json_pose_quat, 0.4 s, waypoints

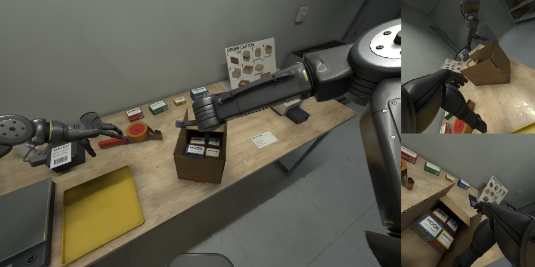R 507 -27 1118, 2 -5 -100, 99 -12 2, 81, tips 12 -31 89, 18 110 90, 3 111 91, -11 111 88, -26 105 69. L 440 301 1131, 15 -21 -97, -56 79 -26, 81, tips 12 10 103, 18 -89 104, 3 -90 105, -10 -90 102, -23 -88 86. Base. Head 0 49. Camera 133 1 1538, 66 0 -75, 0 -100 0
{"right": {"position": [0.507, -0.027, 1.118], "rotation": [0.024, 0.748, 0.663, -0.011], "gripper": 0.081, "thumb": [0.012, -0.031, 0.089], "index": [0.018, 0.110, 0.090], "middle": [0.003, 0.111, 0.091], "ring": [-0.011, 0.111, 0.088], "little": [-0.026, 0.105, 0.069]}, "left": {"position": [0.440, 0.301, 1.131], "rotation": [0.039, -0.299, 0.945, -0.125], "gripper": 0.081, "thumb": [0.012, 0.010, 0.103], "index": [0.018, -0.089, 0.104], "middle": [0.003, -0.090, 0.105], "ring": [-0.010, -0.090, 0.102], "little": [-0.023, -0.088, 0.086]}, "base": [0.000, 0.000, 0.000], "head": [0.000, 0.849]}

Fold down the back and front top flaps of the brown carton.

{"right": {"position": [0.454, -0.021, 1.099], "rotation": [0.057, 0.747, 0.662, 0.015], "thumb": [0.013, -0.031, 0.089], "index": [0.018, 0.110, 0.091], "middle": [0.003, 0.110, 0.091], "little": [-0.026, 0.106, 0.069]}, "left": {"position": [0.438, 0.302, 1.131], "thumb": [0.013, 0.010, 0.103], "index": [0.018, -0.089, 0.105], "middle": [0.004, -0.090, 0.105], "ring": [-0.010, -0.090, 0.103], "little": [-0.024, -0.088, 0.086]}, "head": [-0.002, 0.849]}
